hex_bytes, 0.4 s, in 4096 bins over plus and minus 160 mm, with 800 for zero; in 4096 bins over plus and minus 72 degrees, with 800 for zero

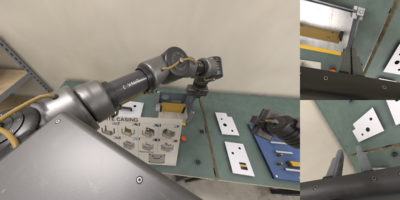R 489 478 259, 33 74 58, -37 67 -65, 29. L 273 573 456, 2 100 1, 100 -2 -9, 1. Base. Camera 733, 0 78 63, 100 0 0

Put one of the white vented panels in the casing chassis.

800800800800800800BB67F07F68BF80E7FD7FED15800800800
